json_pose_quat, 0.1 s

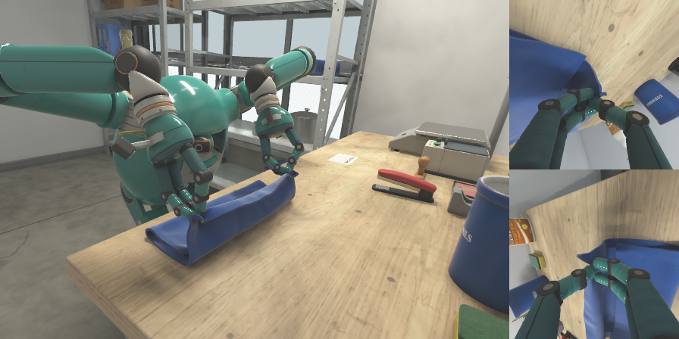R 543 -410 983, 58 0 -82, -82 0 -58, 0, tips 0 -6 142, 12 7 144, -12 7 145. L 552 -149 983, 58 -25 -77, 77 46 44, 0, tips 0 2 141, 12 -9 146, -12 0 143. Camera 830 -675 1191, -54 77 -34, 80 59 7
{"right": {"position": [0.543, -0.410, 0.983], "rotation": [0.213, -0.675, 0.673, -0.215], "gripper": 0.000, "thumb": [0.000, -0.006, 0.142], "index": [0.012, 0.007, 0.144], "middle": [-0.012, 0.007, 0.145]}, "left": {"position": [0.552, -0.149, 0.983], "rotation": [0.331, 0.517, 0.787, 0.059], "gripper": 0.000, "thumb": [0.000, 0.002, 0.141], "index": [0.012, -0.009, 0.146], "middle": [-0.012, 0.000, 0.143]}}

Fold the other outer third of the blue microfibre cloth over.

{"right": {"position": [0.533, -0.411, 0.980], "rotation": [0.239, -0.666, 0.665, -0.239], "thumb": [0.000, 0.015, 0.130], "index": [0.012, -0.009, 0.136], "middle": [-0.012, -0.011, 0.136]}, "left": {"position": [0.541, -0.149, 0.981], "rotation": [0.359, 0.514, 0.776, 0.073], "thumb": [0.000, -0.016, 0.130], "index": [0.012, 0.011, 0.135], "middle": [-0.012, 0.012, 0.136]}}
